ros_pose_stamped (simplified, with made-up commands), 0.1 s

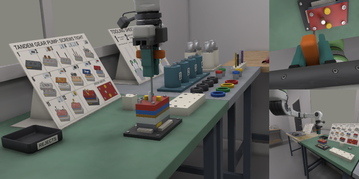R 654 -186 1018, 0 0 -100, -41 -91 0, 21. Base. Camera 612 724 1169, 10 -97 -21, -99 -8 -6
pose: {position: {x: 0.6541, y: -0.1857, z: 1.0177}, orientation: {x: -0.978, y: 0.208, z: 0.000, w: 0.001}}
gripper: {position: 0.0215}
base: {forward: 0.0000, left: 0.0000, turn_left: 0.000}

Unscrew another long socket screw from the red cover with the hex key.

pose: {position: {x: 0.6538, y: -0.1857, z: 1.0138}, orientation: {x: -0.979, y: 0.203, z: 0.000, w: 0.001}}
gripper: {position: 0.0001}
base: {forward: -0.0002, left: 0.0000, turn_left: 0.000}
